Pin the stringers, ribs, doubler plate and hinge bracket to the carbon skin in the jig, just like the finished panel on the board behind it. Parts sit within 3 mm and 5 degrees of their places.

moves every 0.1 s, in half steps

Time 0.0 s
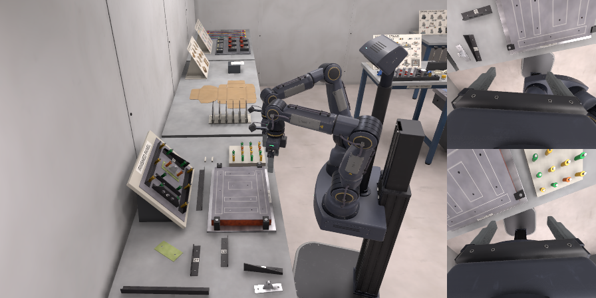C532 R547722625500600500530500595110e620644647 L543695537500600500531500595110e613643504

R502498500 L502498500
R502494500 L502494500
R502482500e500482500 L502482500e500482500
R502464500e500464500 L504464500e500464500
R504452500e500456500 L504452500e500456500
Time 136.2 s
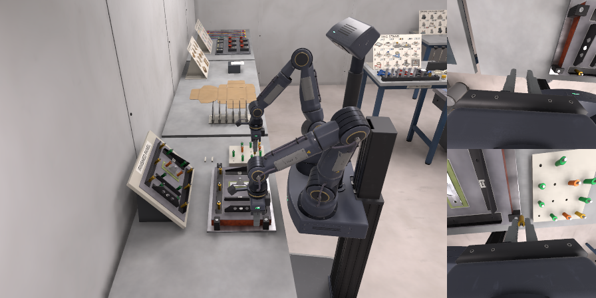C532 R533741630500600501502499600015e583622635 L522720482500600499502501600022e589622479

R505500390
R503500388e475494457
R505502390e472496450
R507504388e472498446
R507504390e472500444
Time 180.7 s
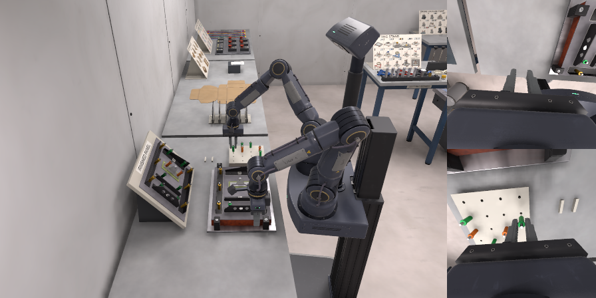C532 R505752660500600500400500502015e566643660 L522720482500600499502501600022e589622479

R502450498
R502468498
R502484500
hold
hold
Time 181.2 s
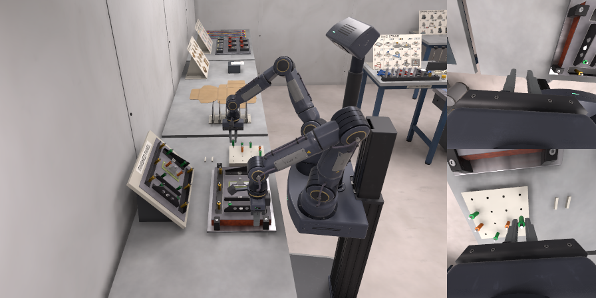C532 R505744660500600500400500502015e569640659 L522720482500600499502501600022e589622479

hold
hold
R502480496
R501462490
R500454470
R496460445
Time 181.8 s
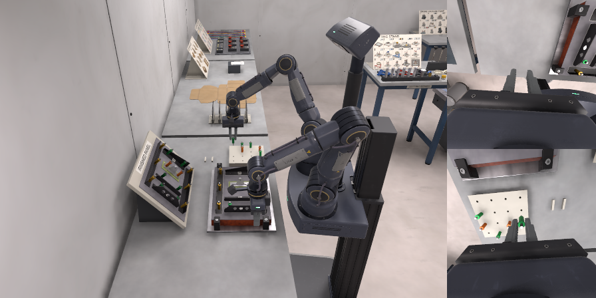C532 R505737655500600500400500502015e572637656 L522720482500600499502501600022e589622479

R493478419
R492496396
R493506384
R496506383
R496506383
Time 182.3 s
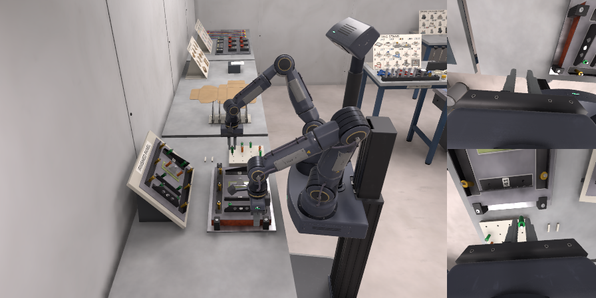C532 R503737627500600500400500502015e566635649 L522720482500600499502501600022e589622479

R495506387
R493506386
R493508384
R495506389
R495506387
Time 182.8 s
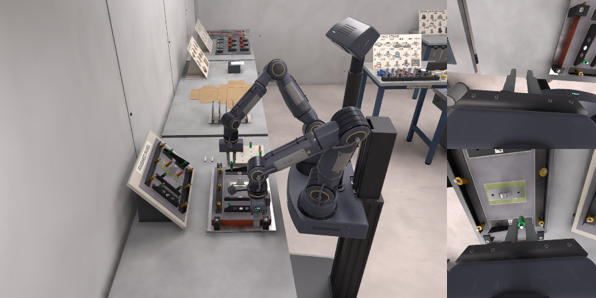C532 R501739596500600501400500502015e555636637 L522720482500600499502501600022e589622479

R493504386
R491504388
R490504392e457522441
R494506397e461524441
R496512417
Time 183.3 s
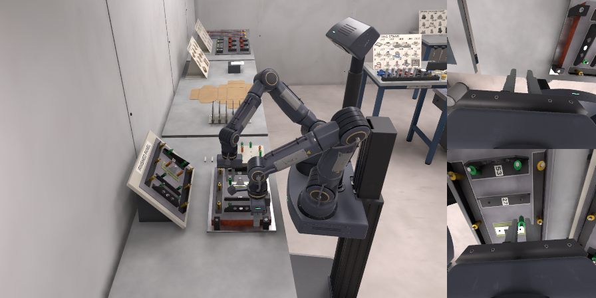C532 R499741567500600501400500502015e543641620 L522720481500600499502501600022e589622479

R497518443
R500524470
R501526490
R502516500
R502506502
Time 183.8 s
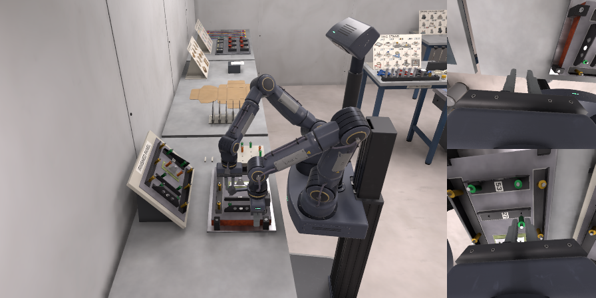C532 R498746561500600500400500502015e539645614 L522720481500600500502500600022e589622479

hold
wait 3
R504498502
R504498504
hold
hold
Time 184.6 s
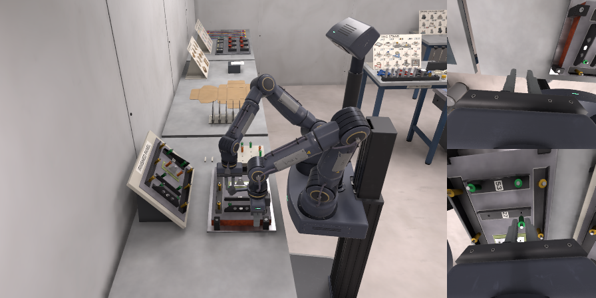C532 R498747561500600500400500502015e539645614 L522720481500600500502500600022e589622479

hold
R500506500
R500516498
R500520498
R500518500
R502514502
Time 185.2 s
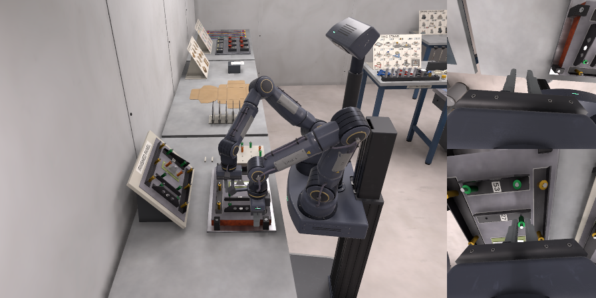C532 R498750561500600500400500502015e537647613 L522720481500600500502500600022e589622479

R502512502
R502508500
hold
hold
hold
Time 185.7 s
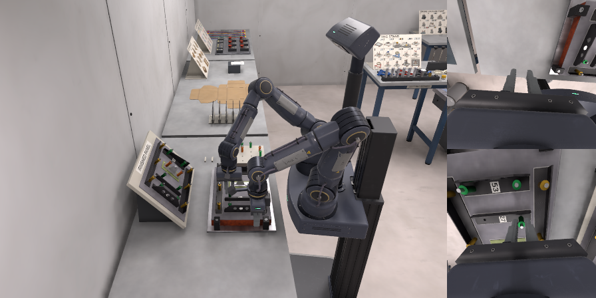C532 R498752561500600500400500502015e536647612 L522720481500600500502500600022e589622479

R504506502
R506512503
R506518503
R506520503
hold
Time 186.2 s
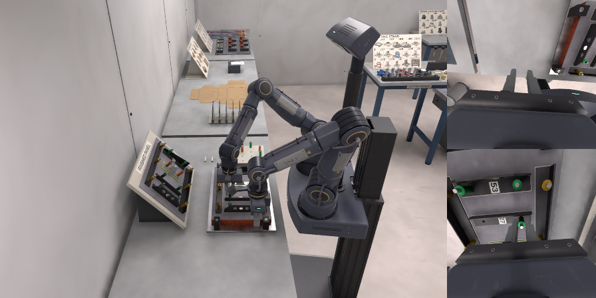C532 R498755561499600500400499502015e536648612 L522720481500600500502500600022e589622479

hold
R502504502
R502500502
hold
hold
hold
R502498502500500500514
R502498502500500500509
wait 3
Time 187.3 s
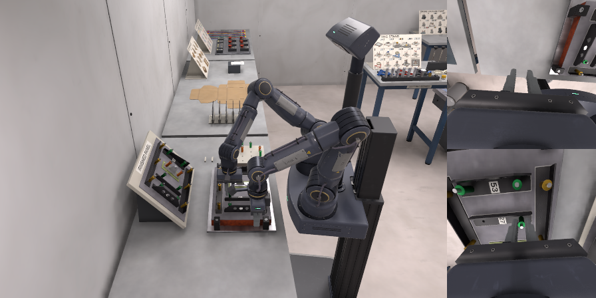C532 R498755561500600500400500502015e536648612 L522720481500600500502500600022e589622479

hold
hold
hold
R502496500
R502482500
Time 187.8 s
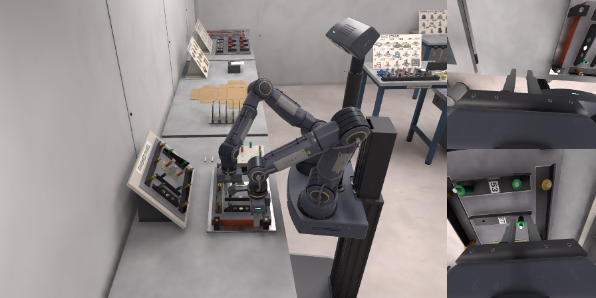C532 R498754561500600500400500502024e536648612 L522720481500600500502500600022e589622479

R504468502
R507460511
R511464523500500500504
R524478551
R537492579
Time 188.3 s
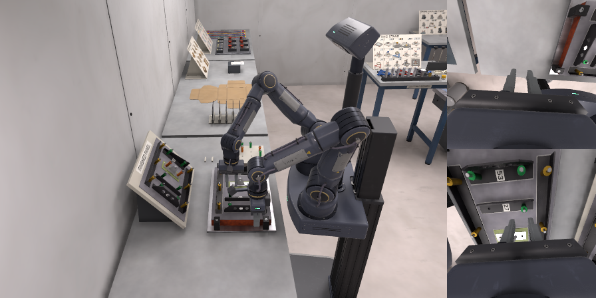C532 R501746569500600500400500502028e541643618 L522720481500600500502500600022e589622479

R545500596
R548502606
R552504609
R554504607
R552502605
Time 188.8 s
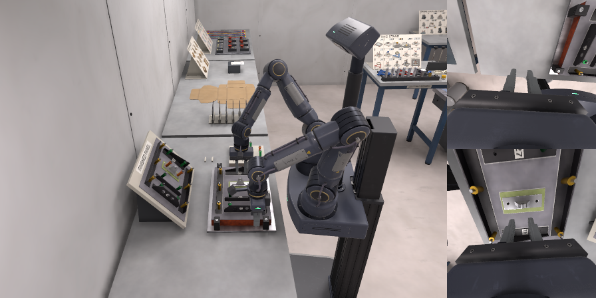C532 R514747597500600500400500502028e555635635 L522720481500600500502500600022e589622479

R548500602
R548502602
R548502602
R549502600
R548502604
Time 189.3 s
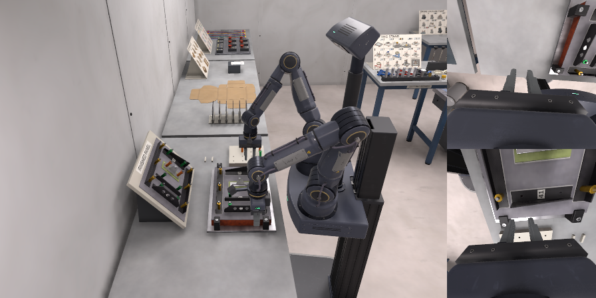C532 R526748624500600500400500502028e572631647 L522720482500600500502500600022e589622479

R550504607
R550506605
R550506605
R550504603
R543506584
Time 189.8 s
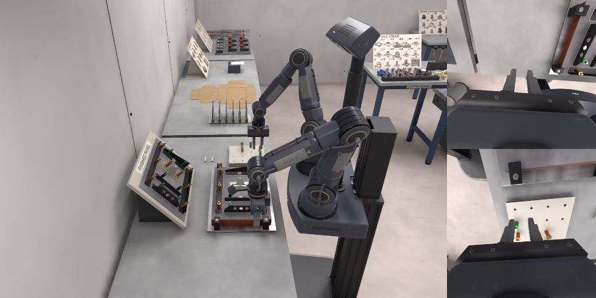C532 R539750652500600500400500502028e587629652 L522720482500600499502501600022e589622479

R535512564
R520520539
R508526517
R504518504
hold
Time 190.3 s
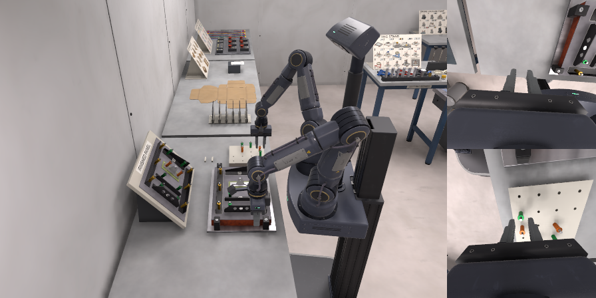C532 R542755659500600500400500502028e587631655 L522720482500600499502501600022e589622479

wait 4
R502498498
hold
hold
R500500498
hold
R502504500
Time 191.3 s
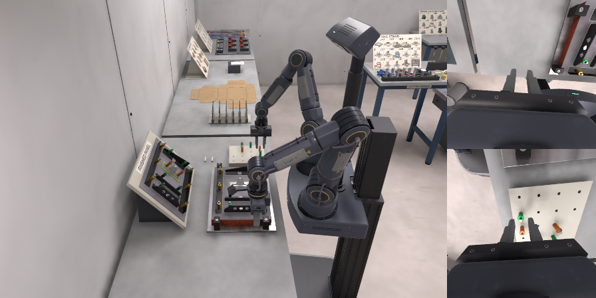C532 R542755659500600500400500502028e587631655 L522720482500600499502501600022e589622479

R504512500
R504522498
R504528500
R504526500
R502522500
